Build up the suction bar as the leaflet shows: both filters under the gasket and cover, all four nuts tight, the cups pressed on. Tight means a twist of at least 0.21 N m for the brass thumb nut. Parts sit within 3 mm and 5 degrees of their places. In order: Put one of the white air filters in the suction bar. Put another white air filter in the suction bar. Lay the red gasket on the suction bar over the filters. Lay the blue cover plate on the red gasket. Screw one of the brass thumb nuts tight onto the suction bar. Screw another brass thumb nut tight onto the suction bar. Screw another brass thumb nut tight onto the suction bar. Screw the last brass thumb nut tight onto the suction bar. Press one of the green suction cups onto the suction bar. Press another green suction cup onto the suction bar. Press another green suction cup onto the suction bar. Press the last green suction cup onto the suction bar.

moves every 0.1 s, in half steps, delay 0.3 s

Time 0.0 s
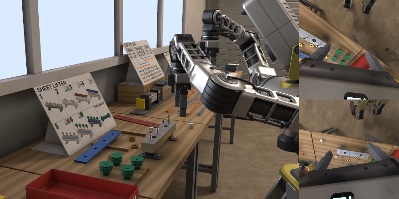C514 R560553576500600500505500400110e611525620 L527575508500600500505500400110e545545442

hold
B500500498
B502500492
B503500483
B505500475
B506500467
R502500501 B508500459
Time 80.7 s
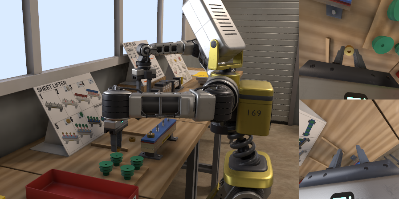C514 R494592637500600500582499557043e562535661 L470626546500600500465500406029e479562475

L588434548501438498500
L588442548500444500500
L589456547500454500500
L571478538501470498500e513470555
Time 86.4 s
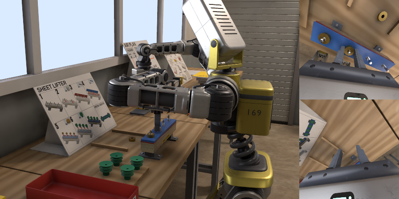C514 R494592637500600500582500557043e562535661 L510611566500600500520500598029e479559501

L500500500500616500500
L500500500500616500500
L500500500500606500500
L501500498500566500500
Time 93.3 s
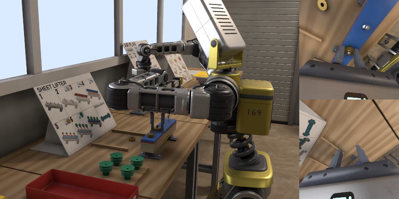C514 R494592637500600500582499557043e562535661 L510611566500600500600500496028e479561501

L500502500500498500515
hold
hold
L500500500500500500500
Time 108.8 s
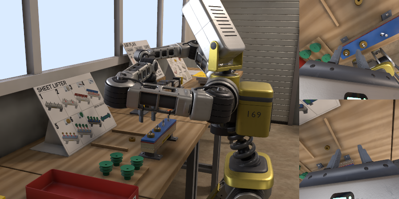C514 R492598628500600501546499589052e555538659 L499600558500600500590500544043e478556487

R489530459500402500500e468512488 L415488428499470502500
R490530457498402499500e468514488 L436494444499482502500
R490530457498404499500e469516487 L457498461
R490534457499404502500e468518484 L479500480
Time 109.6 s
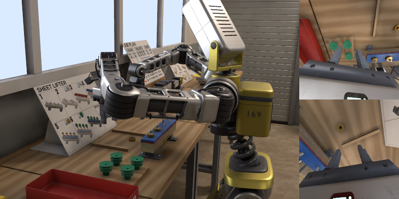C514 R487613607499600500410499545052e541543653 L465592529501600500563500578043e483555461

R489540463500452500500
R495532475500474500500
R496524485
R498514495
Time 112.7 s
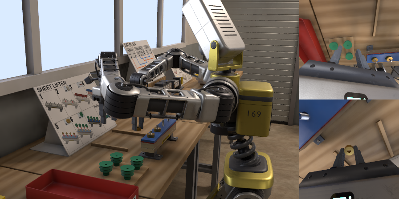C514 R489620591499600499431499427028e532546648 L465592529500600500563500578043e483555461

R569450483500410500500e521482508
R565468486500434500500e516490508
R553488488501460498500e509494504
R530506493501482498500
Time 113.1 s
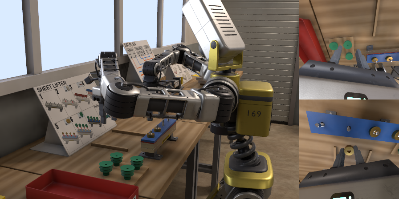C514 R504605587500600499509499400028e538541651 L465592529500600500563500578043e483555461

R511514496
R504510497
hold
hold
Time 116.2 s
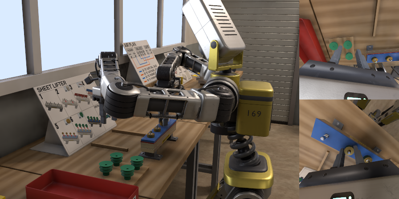C514 R516611584500600500542500409028e538545652 L465592529500600500563500578043e483555461

R500500500500608500500e504484497
R500500500500610500500e504488497
R500500500499610502500e504488497
R500500500500610500500e502486496
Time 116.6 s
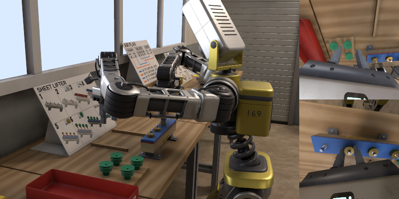C514 R516611584500600500488500401028e538543652 L465592529500600500563500578043e483555461

R500500500500610500500e502486496
R500500500499610502500e502486496
R499500502500610500500e503486495
R499500502500610500500e503486495
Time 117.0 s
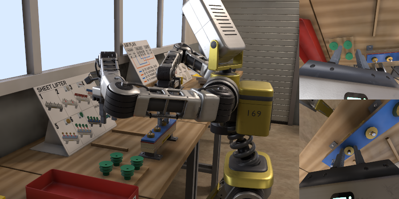C514 R516611584500600500425500434028e539540651 L465592529500600500563500578043e483555461

R499500502500610500500e504486496
R499500502500608500500e504484493
R499500502500610500500e504484493
R500500500500610500500e502482492
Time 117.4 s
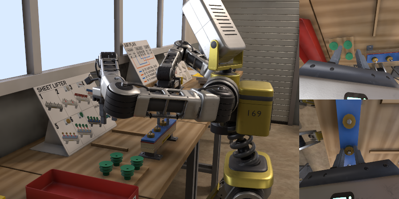C514 R516611584500600500403500523028e539537650 L465592529500600500563500578043e483555461

R500500500500610500500e500482491
R500500500500610500500e502482492
R502500501500610500500e503482490
R502500501500610500500e503482490
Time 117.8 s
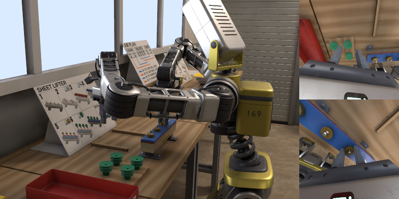C514 R516611584500600500452500588028e540533648 L465592529500600500563500578043e483555461

R502500501500610500500e504482488
R502500501500610500500e504480488
R503500499500608500500e504480487
R503500499500608500500e504478487
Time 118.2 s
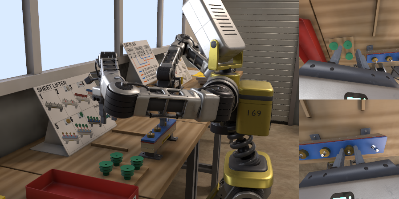C514 R516611584500600500533500594028e540529647 L465592529500600500563500578043e483555461

R503500499500602500500e504480487
R503500499500564500500e503488490
Re502496496
hold
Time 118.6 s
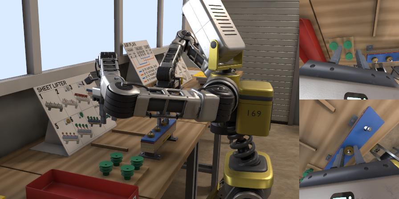C514 R516611584500600500592500539028e541525644 L465592529500600500563500578043e483555461

R503500499500500500500
hold
hold
R503500499500498500515
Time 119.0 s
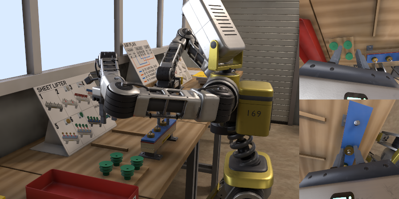C514 R516611584500600500599500511028e542523643 L465592529500600500563500578043e483555461

hold
R500500500
R498500499500500500500
R498500499500492500500
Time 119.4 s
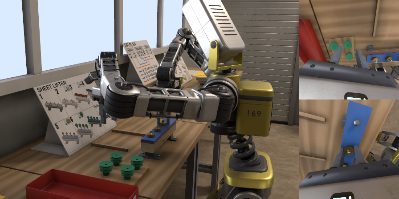C514 R517611584500600500599500510043e542523643 L465592529500600500563500578043e483555461

R500500500500452500500
R500500500500408500500
R498502499500390500500
R497502501500386500500e495520511
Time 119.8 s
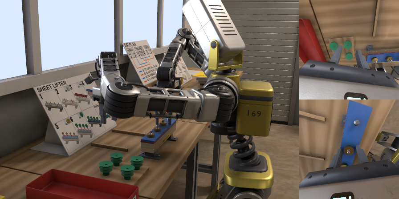C514 R517611584500600501599500513043e542523643 L465592529500600500563500578043e483555461

R499500502500386500500e496516509
R498500499500386500500e497518510
R500500500500386500500e498520508
R500498500500386500500e497520510
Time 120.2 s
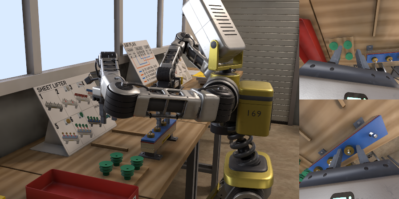C514 R516612584500600501562500579043e540528646 L465592529500600500563500578043e483555461

R500498500500386500500e496518509
R500500500500386500500e496518507
R498500499500388500500e499518506
R500500500500388500500e499518506
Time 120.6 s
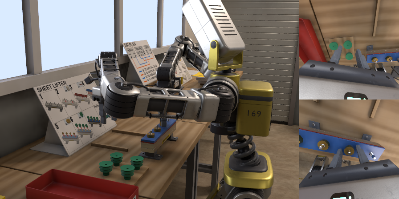C514 R516611584500600500479500598043e540532648 L465592529500600500563500578043e483555461

R500500500500386500500e499516506
R500500500500386500500e497516505
R500500500500386500500e497516505
R500500500500386500500e497516505
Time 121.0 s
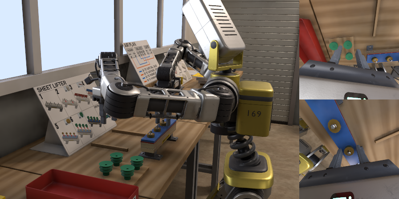C514 R516611584499600500418499557043e539536649 L465592529500600500563500578043e483555461

R500500500500386500500e498514504
R500500500500386500500e498514504
R500500500500386500500e498514504
R500500500500386500500e498514504
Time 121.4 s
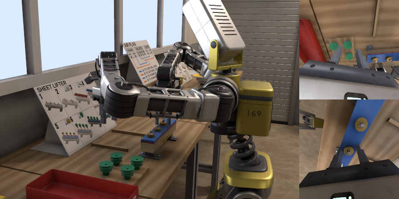C514 R516611584499600500407499463043e539540651 L465592529500600500563500578043e483555461

R499500502500386500500e498512504
R499500502500386500500e496512503
R500500500500386500500e497512501
R502502501500394500473e498512499
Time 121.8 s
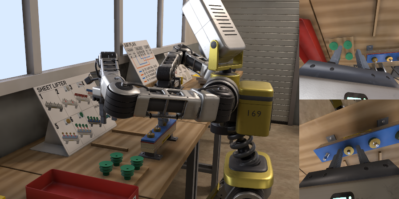C514 R516611584500600499469499405043e538543652 L465592529500600500563500578043e483555461

R502500501500436500500
R500498500500478500500
hold
hold
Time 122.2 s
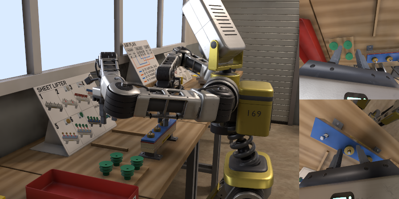C514 R516611584501600499551499414041e538545652 L465592529500600500563500578043e483555461

hold
R500500500502550501500
R500500500502598501500
R500500500500612500500e502486496
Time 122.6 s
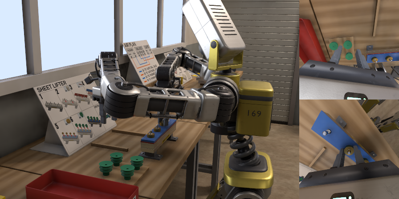C514 R516611584501600499559499419028e538546652 L465592529500600500563500578043e483555461

R500500500500614500500e502482496
R500500500500614500500e502486496
R498500499500614500500e502488496
R498500499500614500500e503486495
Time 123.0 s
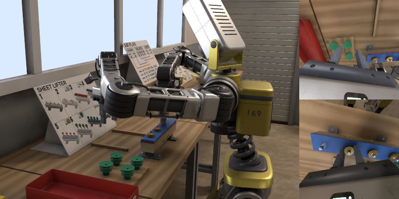C514 R516611584500600500494500400028e538544652 L465592529500600500563500578043e483555461

R498500499500614500500e503486495
R498500499500614500500e501486494
R499500497500614500500e501484494
R499500497500614500500e501484494
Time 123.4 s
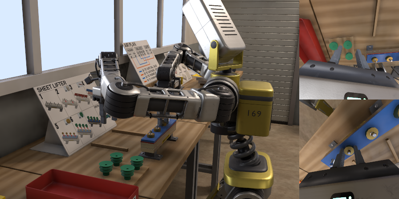C514 R516611584500600500420500440028e539541651 L465592529500600500563500578043e483555461

R498500499500614500500e501484494
R498500499500614500500e501484494
R498500499500614500500e501484494
R498500499499614502500e501484494
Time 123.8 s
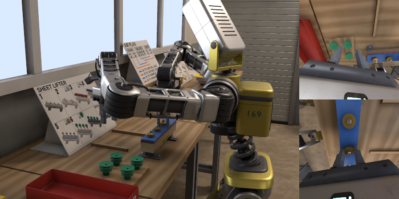C514 R516611584500600500401500512028e539538650 L465592529500600500563500578043e483555462

R498500499500614500500e502482492
R498500499500614500500
R498500499500616500500
R498500499500616500500
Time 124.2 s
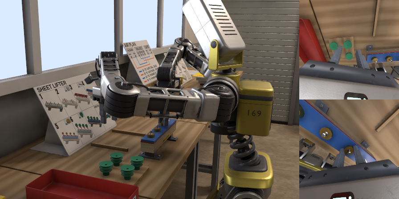C514 R517612584500600500455500589028e539534649 L465592529500600500563500578043e483555461

R498500499502614501500e503476486
R498500499502614501500e504472484
R498500499500614500500e503476486
R498500499500614500500e503478486
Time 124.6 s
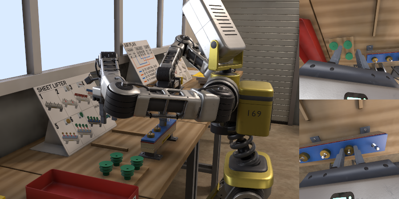C514 R517612584500600500540500592028e540531647 L465592529500600500563500578043e483555461

R498500499500606500500e503478486
R498500499500566500500e503486490
hold
R498500499500504500500
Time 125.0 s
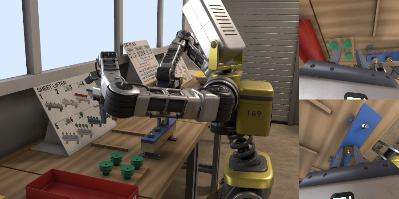C514 R516612584500600500592500538028e541525644 L465592529500600500563500578043e483555461

hold
hold
R498500499500498500515
hold
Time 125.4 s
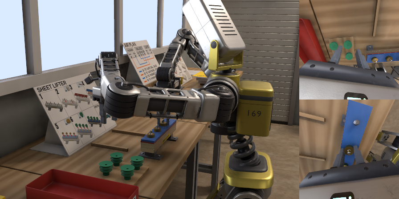C514 R516612584500600500600500509028e541524643 L465592529500600500563500578043e483555461

hold
hold
R502500501500492500500
R502500501500452500500
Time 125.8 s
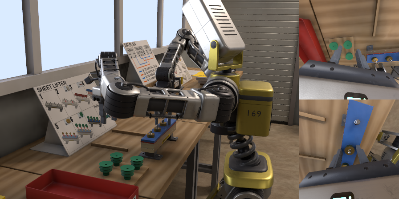C514 R516612584500600500600500510043e541524643 L465592529500600500563500578043e483555461

R500500500500408500500
R500502500500390500500
R500500500500386500500e495520511
R500500500500386500500e496516507
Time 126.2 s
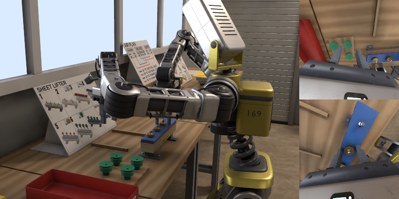C514 R516612584500600500597500525043e541525644 L465592529500600500563500578043e483555461

R498500499500386500500e496518507
R498500499500386500500e497520510
R500500500500386500500e497518510
R500500500500386500500e497518510
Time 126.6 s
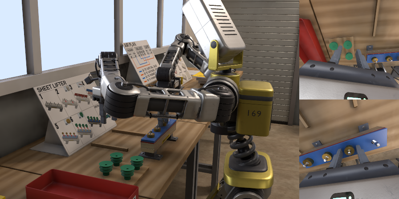C514 R516612584500600501534499594043e540529646 L465592529500600500563500578043e483555461

R499500502500386500500e497518510
R500500500500386500500e500516509
R500500500500386500500e499516506
R500500500500386500500e498516508
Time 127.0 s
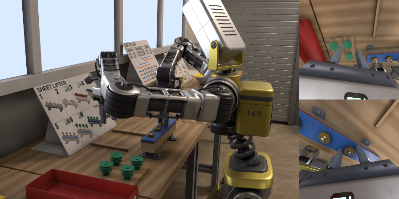C514 R516612584500600501450499586043e539534648 L465592529500600500563500578043e483555461

R500500500500386500500e498516508
R500500500500386500500e499516506
R500500500500388500500e499514506
R500500500500388500500e499514506
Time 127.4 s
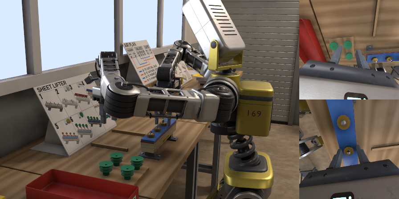C514 R516611584499600500401499517043e539537650 L465592529500600500563500578043e483555461

R502500501500386500500e500514504
R500500500500386500500e498514504
R500500500500386500500e496512503
R500500500500386500500e497512501
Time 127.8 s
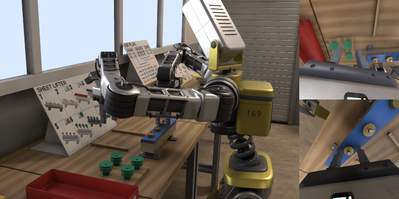C514 R516612584499600500417499444043e539541651 L465592529500600500563500578043e483555461

R501502498500386500500e496512500
R501500498500386500500e496512500
R500500500500394500473e496510498
R499500502500434500500
